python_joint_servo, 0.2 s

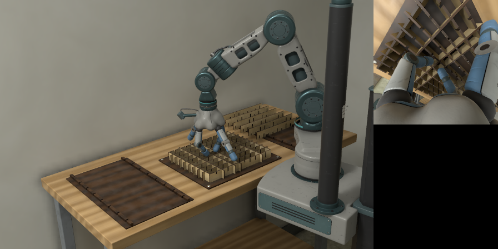R joints 53 -86 17 116 3 48 130, 450 39 48, -1 -4 -100, -17 -98 4, 21, tips 0 -20 157, 118 0 143, 0 20 157, -120 0 142. Torso joints 581. Base. Camera -581 1227 776, 64 -67 -37, -73 -68 -4
arm.servo_j([0.927, -1.497, 0.297, 2.028, 0.048, 0.845, 2.274])
arm.gripper.move(0.021)
arm.move_thumb(0.000, -0.020, 0.157)
arm.move_index(0.118, 0.000, 0.143)
arm.move_middle(0.000, 0.020, 0.157)
arm.move_ring(-0.120, 0.000, 0.142)
torso.move(0.581)
base.move(0.000, 0.000, 0.000)

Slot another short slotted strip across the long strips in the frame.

arm.servo_j([0.945, -1.488, 0.241, 2.031, 0.054, 0.895, 2.191])
arm.gripper.move(0.024)
arm.move_thumb(0.000, -0.021, 0.158)
arm.move_index(0.123, 0.000, 0.139)
arm.move_middle(0.000, 0.023, 0.157)
arm.move_ring(-0.123, 0.000, 0.139)
